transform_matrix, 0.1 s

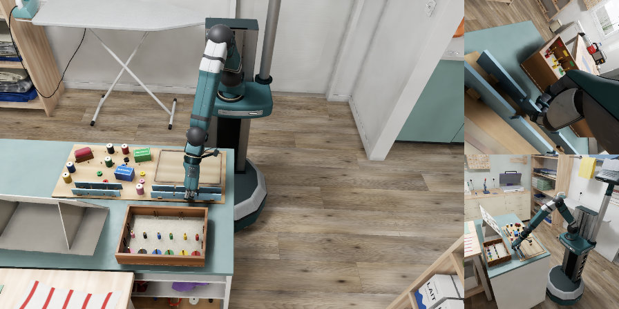R 603 -175 38, -1 -20 -98, 100 -5 0, 0, tips 15 38 124, 21 52 124, 4 53 125. Base. Camera 1406 -104 1133, -68 7 -73, 4 100 6
matrix: 0.052 0.999 -0.012 0.603 0.978 -0.054 -0.202 -0.175 -0.203 -0.001 -0.979 0.038; gripper: 0.000; thumb: 0.015 0.038 0.124; index: 0.021 0.052 0.124; middle: 0.004 0.053 0.125
base: 0.000 0.000 0.000

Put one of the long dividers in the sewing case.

matrix: 0.052 0.999 -0.012 0.603 0.978 -0.053 -0.201 -0.175 -0.201 -0.001 -0.980 0.047; thumb: 0.017 0.053 0.118; index: 0.020 0.044 0.121; middle: 0.005 0.045 0.122
